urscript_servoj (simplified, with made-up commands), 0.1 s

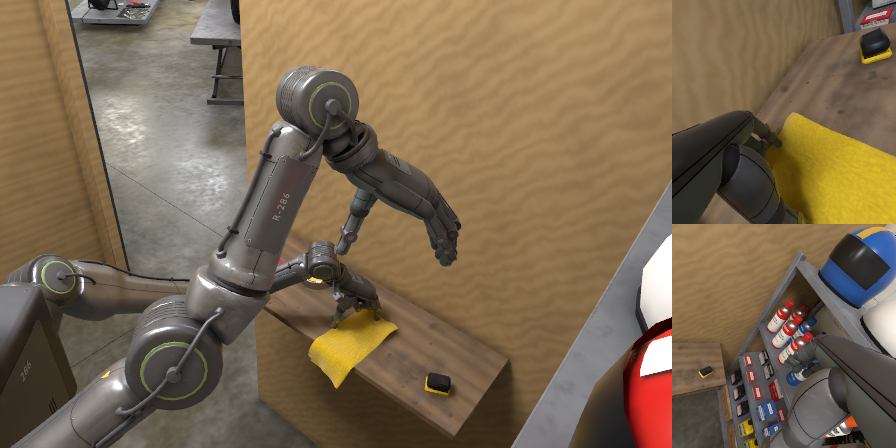R joints 123 9 33 14 -115 24, 708 14 631, 0 0 -100, 100 0 0, 114, tips 18 -13 147, 25 124 148, 5 125 149, -15 125 145, -33 123 122. L joints 40 34 84 23 -91 20, 764 448 21, -6 -2 -100, -97 -24 6, 73, tips 18 6 148, 18 -119 149, 7 -52 88, -11 -48 79, -25 -46 71. Torso joints 913. Camera 550 -547 1081, 11 80 -59, 99 -10 6
right: servoj([2.1407, 0.1646, 0.5779, 0.2445, -2.0045, 0.4265])
right: rq_move(0)
right: set_thumb([0.018, -0.013, 0.147])
right: set_index([0.025, 0.124, 0.148])
right: set_middle([0.005, 0.125, 0.149])
right: set_ring([-0.015, 0.125, 0.145])
right: set_little([-0.033, 0.123, 0.122])
left: servoj([0.6918, 0.5884, 1.4707, 0.4044, -1.5939, 0.3445])
left: rq_move(91)
left: set_thumb([0.018, 0.006, 0.148])
left: set_index([0.018, -0.119, 0.149])
left: set_middle([0.007, -0.052, 0.088])
left: set_ring([-0.011, -0.048, 0.079])
left: set_little([-0.025, -0.046, 0.071])
set_torso([0.913])

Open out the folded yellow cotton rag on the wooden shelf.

right: servoj([2.1459, 0.1649, 0.5619, 0.2445, -1.9961, 0.4240])
left: servoj([0.7767, 0.6176, 1.2272, 0.4270, -1.4714, 0.2549])
left: rq_move(90)
left: set_thumb([0.018, 0.007, 0.148])
